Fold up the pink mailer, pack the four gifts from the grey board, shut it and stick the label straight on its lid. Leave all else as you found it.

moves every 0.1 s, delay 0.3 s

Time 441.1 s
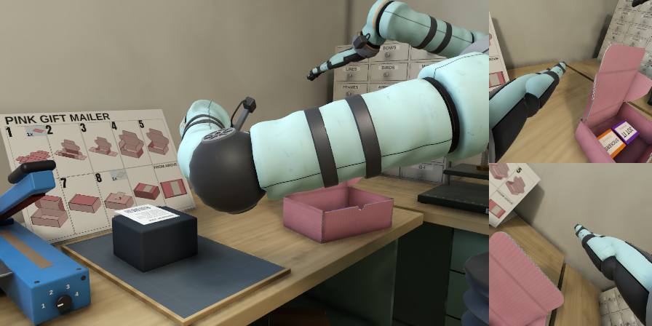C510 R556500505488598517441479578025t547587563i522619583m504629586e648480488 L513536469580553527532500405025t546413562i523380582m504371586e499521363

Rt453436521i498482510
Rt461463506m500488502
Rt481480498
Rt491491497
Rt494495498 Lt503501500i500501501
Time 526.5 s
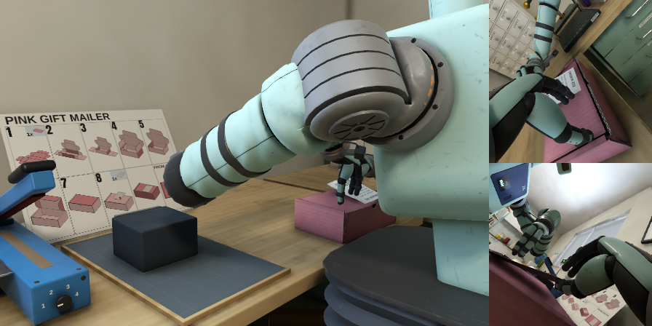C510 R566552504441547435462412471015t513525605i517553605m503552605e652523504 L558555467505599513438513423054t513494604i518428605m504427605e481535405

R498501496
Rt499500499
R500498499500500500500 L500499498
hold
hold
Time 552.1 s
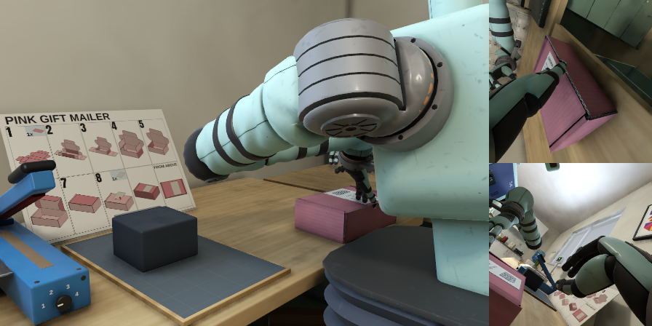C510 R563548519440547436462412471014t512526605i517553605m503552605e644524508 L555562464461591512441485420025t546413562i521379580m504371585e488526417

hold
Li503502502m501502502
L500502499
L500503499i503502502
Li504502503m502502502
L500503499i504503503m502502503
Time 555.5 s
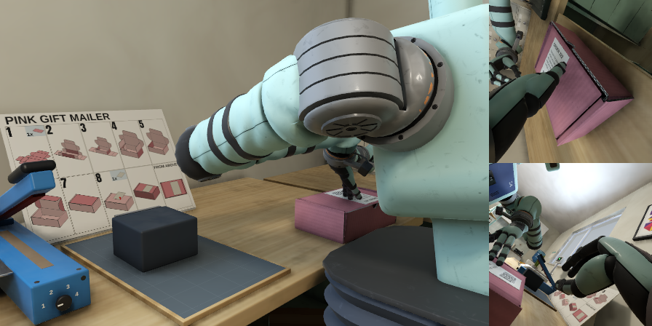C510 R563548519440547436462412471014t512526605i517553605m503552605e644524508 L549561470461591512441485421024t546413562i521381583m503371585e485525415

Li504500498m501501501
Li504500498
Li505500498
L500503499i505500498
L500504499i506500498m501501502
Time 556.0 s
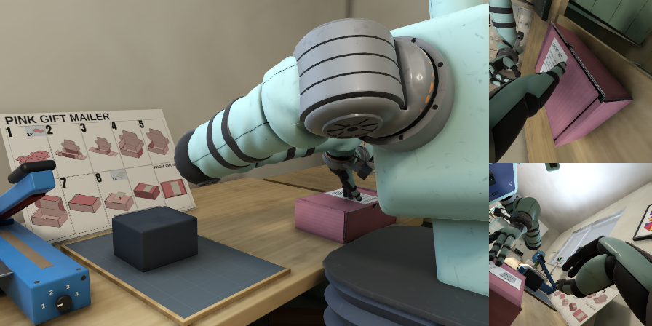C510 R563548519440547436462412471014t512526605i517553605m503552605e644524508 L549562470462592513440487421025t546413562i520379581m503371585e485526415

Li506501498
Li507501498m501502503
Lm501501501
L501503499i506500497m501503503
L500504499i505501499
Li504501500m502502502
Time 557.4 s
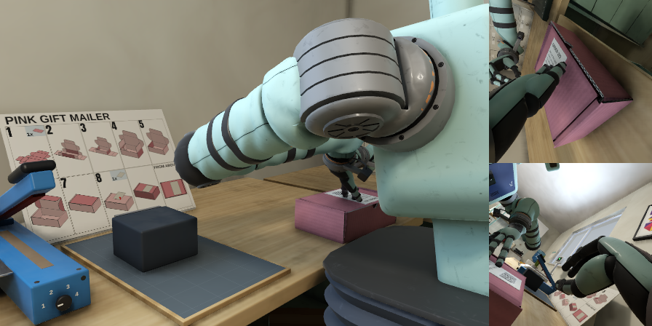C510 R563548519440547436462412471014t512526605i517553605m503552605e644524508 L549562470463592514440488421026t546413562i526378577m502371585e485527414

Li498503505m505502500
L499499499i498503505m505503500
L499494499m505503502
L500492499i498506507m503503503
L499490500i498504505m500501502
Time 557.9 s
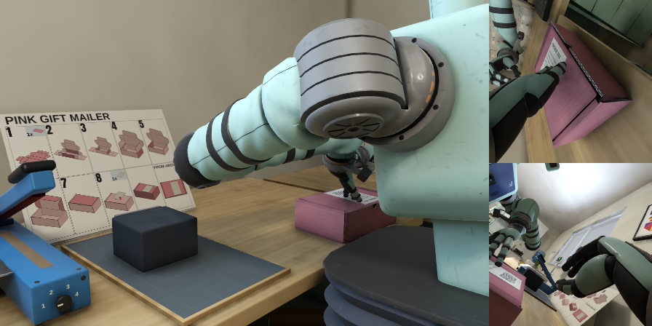C510 R563548519440547436462412471014t512526605i517553605m503552605e644524508 L549563470463592514440488421027t546413562i524376577m503370583e485526414

L493491505i499503504m497500502
L487495512i500500499
L485497515500499500500i501499498m497500502
L487498514i500500499
L492502508i501497497m499499500
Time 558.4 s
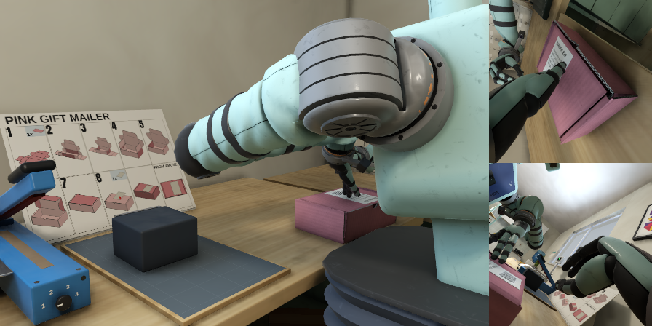C510 R563548519440547436462412471014t512526605i517553605m503552605e644524508 L547559472461591511441485421023t546413562i522381584m506373586e484522416

L497506501m500499499
L500508498
L501508498i500498497
hold
Li503503503
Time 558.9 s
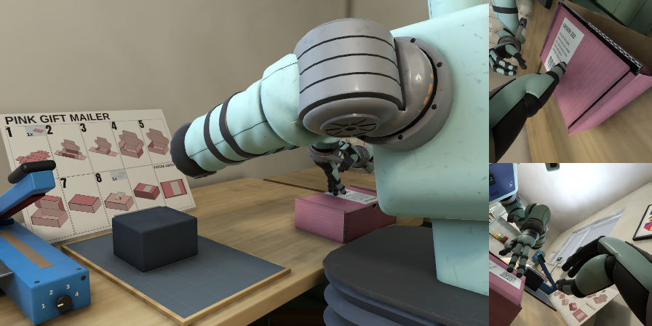C510 R563548519440547436462412471014t512526605i517553605m503552605e644524508 L542561477461591511441485420024t546413562i522380583m504372586e484524414

Li504500499
Li504503502
Li505499498m502500501
L500503500i505500498m503500501
L500504500i506499497
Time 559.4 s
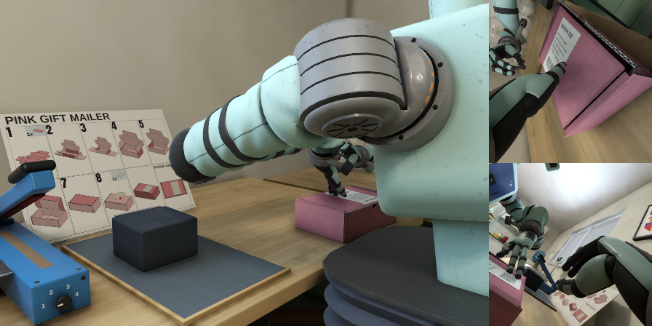C510 R563548519440547436462412471014t512526605i517553605m503552605e644524508 L542562477462592513441487420025t546413562i519380582m502371585e483525414

Li506503501m502502502
Lm502503503
L500504499i506503500
Li507501498m502502501
hold
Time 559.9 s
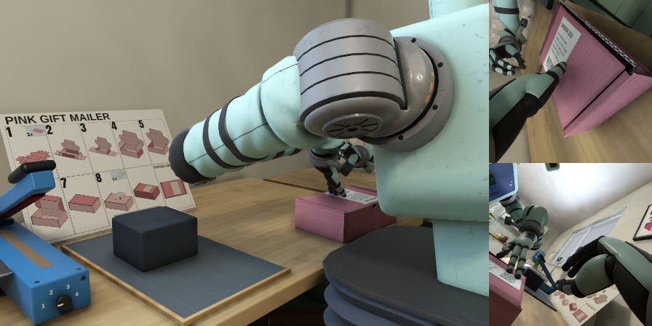C510 R563548519440547436462412471014t512526605i517553605m503552605e644524508 L542562477463592513441488420025t546413562i521379580m504370585e483525413

Lm502502502
L501503498i505502502m502503504
L501504498i505502503
Lm502504505
L500504499497500502500i505502504m502503504
Li504503504
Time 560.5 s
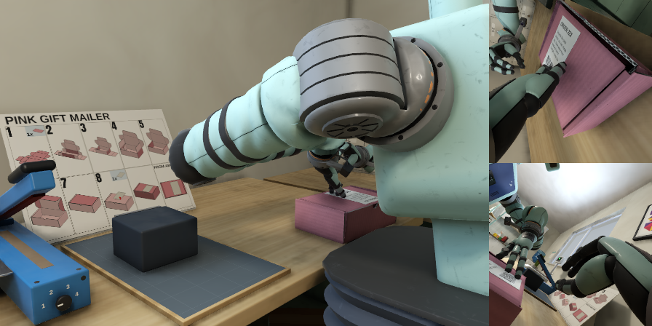C510 R563548519440547436462412471014t512526605i517553605m503552605e644524508 L542562477462592513442488420026t546413562i523378576m504369583e483525413

Li504503505m502504505
Lm502505506
Li504504505
L500503499i504504505m502505506
L501502500m502505506
L501501500i503504505m502505506
L501500500i503504505
L501499501i503504505m502505505
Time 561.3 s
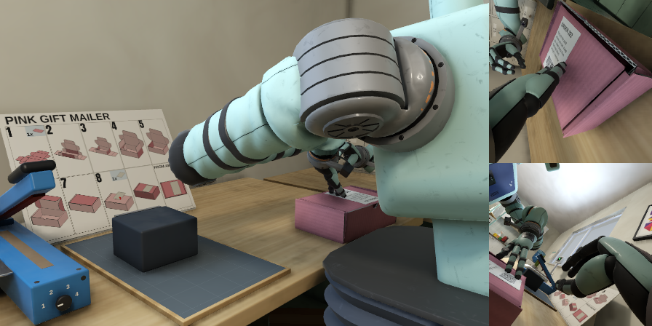C510 R563548519440547436462412471014t512526605i517553605m503552605e644524508 L542562477463592513442488420026t546413562i523378579m504370585e483525413

Li503504505m502505505
Li502503504
Lm501503502
Li501504504
Li501502502m500501501
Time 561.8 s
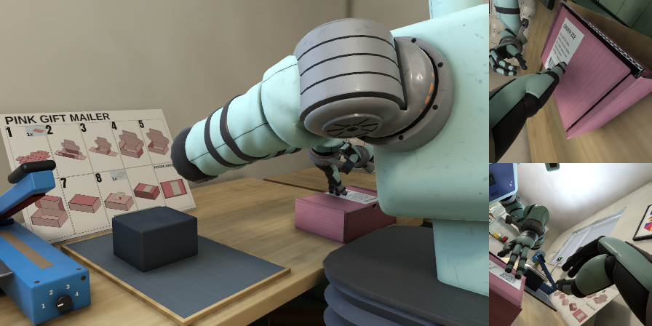C510 R563548519440547436462412471014t512526605i517553605m503552605e644524508 L543561478463592513441487420023t546413562i524381583m505373588e484524414

L500501499m500501501
Li501501501m500500501
L500500499m500501501
Li500501501m500500501
L500500499i500503502m500500499
Li500502502
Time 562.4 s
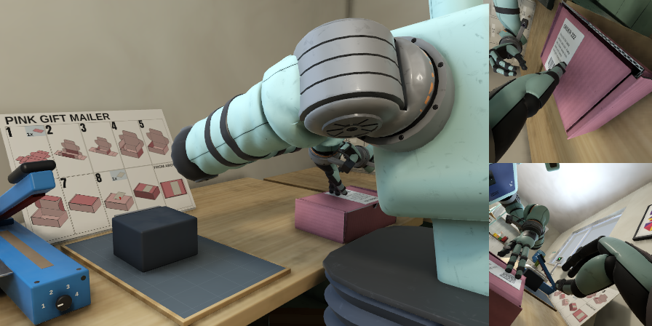C510 R563548519440547436462412471014t512526605i517553605m503552605e644524508 L543561478462592512441487420023t546413562i524380583m504373588e484524415

Li500501501m500500499
L499500499m500499498
L499499499i499500500m500499497
L499500500m500499497
L498500500i499500499m500498496
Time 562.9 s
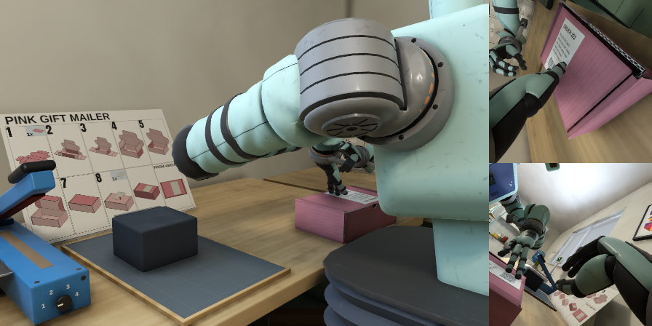C510 R563548519440547436462412471014t512526605i517553605m503552605e644524508 L543560478462592512441486420023t546413562i523381583m504373588e484524415

L498499500m500498496
L498500500i499500499m499499496
L499500500m499499496
L499499500i500499499m499503500
L499499500i500498499m500499498
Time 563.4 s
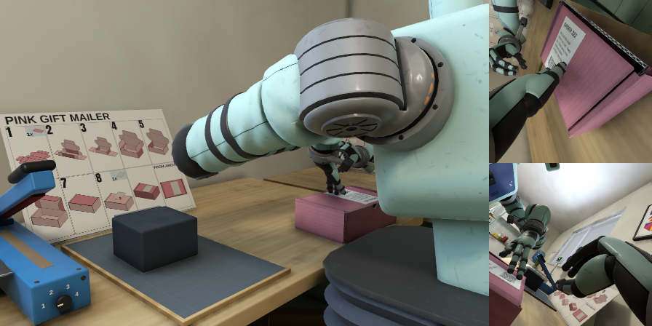C510 R563548519440547436462412471014t512526605i517553605m503552605e644524508 L542560479461592511441485420024t546413562i523380581m504372587e484523415

L499499500m500500501
L499499500i500500501m500500501
Li500502502
Li500503503m500500501
Lm500499500
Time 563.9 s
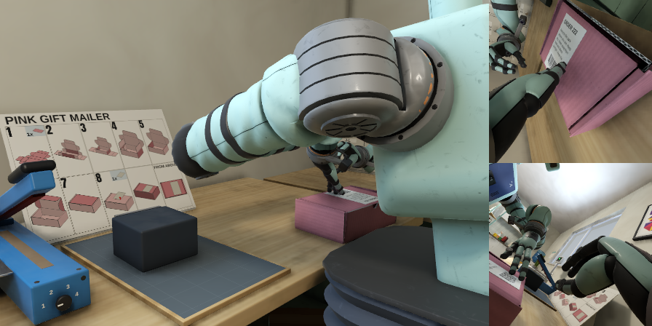C510 R563548519440547436462412471014t512526605i517553605m503552605e644524508 L542561479461591511442485420025t546413562i522378580m504372585e484523415

hold
Lm500500501
Lm501500500
R499497499t500498500i500503501m501503500 Lm501500500
R496492499502503499500t500492500i500508501m501509500 L500496498m500499499
R493487500503505497500t500487500i500513500m500514500 L499492497m500500499
R491484502504506497500t500483500i500517500m500517500 L498487497m500501500
R491483503504507497500t500481499i500518499m500517500 L496484496i500499500m500501501
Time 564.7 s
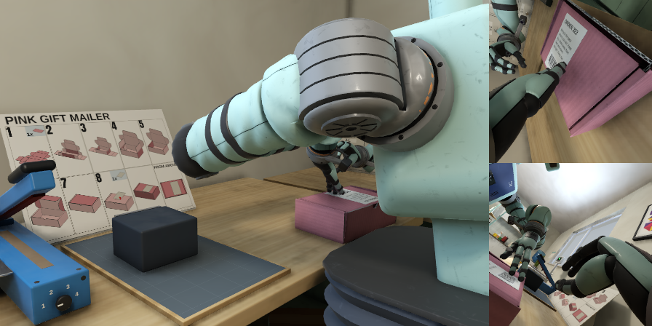C510 R562547520439548437460413471019t512524605i517556606m504555605e645523508 L542560479461592511442485420025t546413562i522380581m504371585e484523415

R491483502504507497500t500481500i500518500m500518500 L490482491500496497500i500499499
R491484502504506497500t501482499i500515500m500519500 L483480486500492494500
R492484503503506497500t501486499i500510500 L480479484500491492500
R492483503503507497500i500507498 L480479484500491492500
R492483503504507497500t500497499 L480479484499491493500
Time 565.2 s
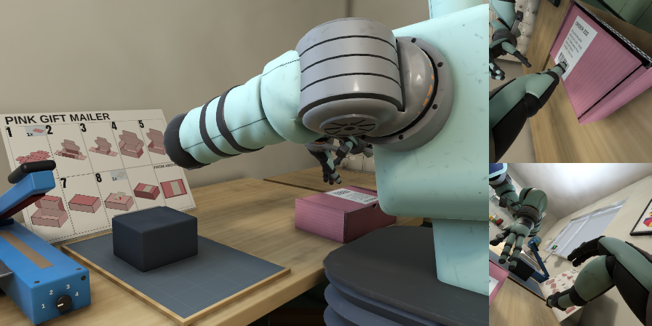C510 R557539522436557449452418470072t512497605i517582606m503582606e648516508 L537552476465593509446487417025t546413562i522380582m504371586e479518412

R492484502504506497500 L480479483499491493500
R491485502504506497500 L480480483499491492500
R490485502504506497500 L480481483499491492500
R490485502503506497500 L480481482500491493500
R490485502503507497500 L480481482500491493500e486494477
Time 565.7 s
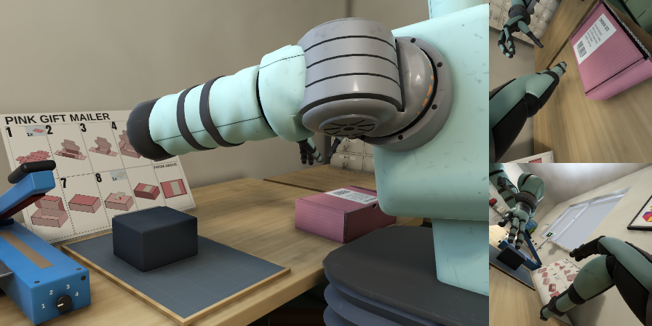C510 R552531525434564461443423471080t513490603i517586605m503589605e650508509 L526541467479598504460494409025t546413562i522380581m504371586e468513402

R491484502504507497500 L480482484499491492500
R492485502504506497500 L480482484499491493500
R496491500 L480481483499491493500
R499496499 L481481484500492493500
L488488490500495496500
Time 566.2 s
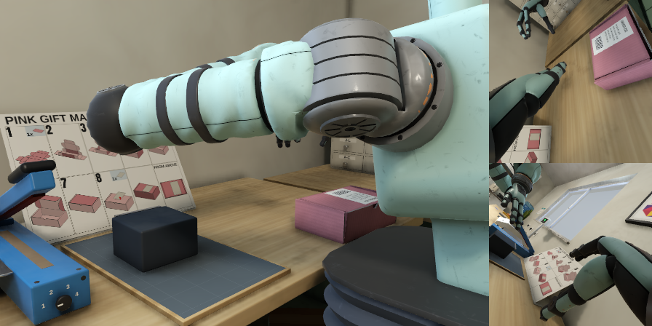C510 R546524527434570473435429474080t513490603i517586605m503589605e650501509 L515531458493600501476499403025t546413562i522380581m504371586e459508388

L496495496
hold
L501499499
hold
hold
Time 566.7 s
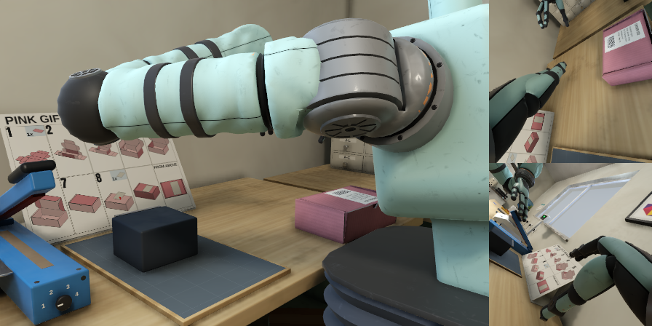C510 R546524527434570474435429474080t513490603i517586605m503589605e650501509 L510526454499600500483500401025t546413562i522380581m504371586e456504381

Lt502501500i500501501
Lt514512507i499506507m500504504
Lt519535522i497515514m500513511
Lt506560536i496522518m500528517
Lt473576537i496522516m500532515
Lt454569523
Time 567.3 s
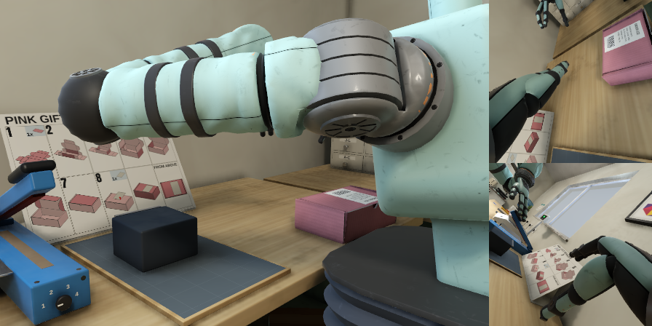C510 R546524527434570474435429474080t513490603i517586605m503589605e650501509 L510526453499600500483500401030t558423569i522385587m504376590e456504381

Lt458542509i499511505m500514503
Lt477524499
hold
Lt494506498
Lt495503499
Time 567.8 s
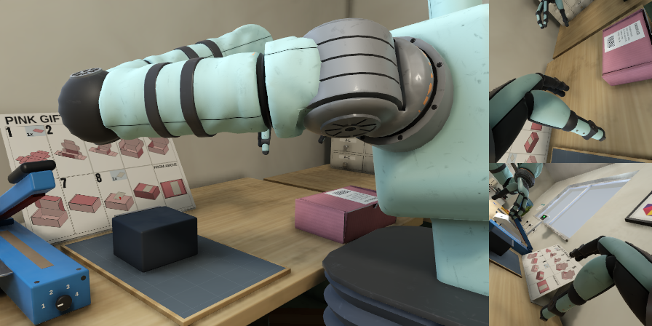C510 R546524527434570474435429474080t513490603i517586605m503589605e650501509 L510526453499600500483500401080t520505605i518409603m504409605e456504381

hold
Lt498500500
hold
hold
hold
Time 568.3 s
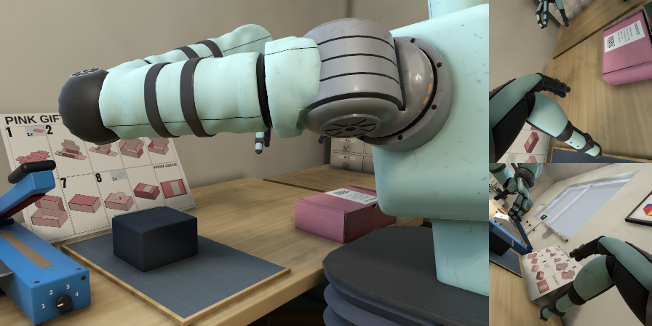C510 R546524527434570474435429474080t513490603i517586605m503589605e650501509 L510526453499600500483500401080t514511603i518410604m504410605e456504381

hold
hold
hold
hold
hold
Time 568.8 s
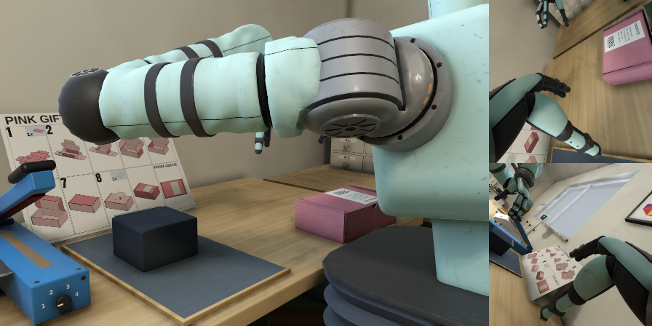C510 R546524527434570474435429474080t513490603i517586605m503589605e650501509 L510526454499600500483500401080t513510603i518410604m504410605e456504381

done
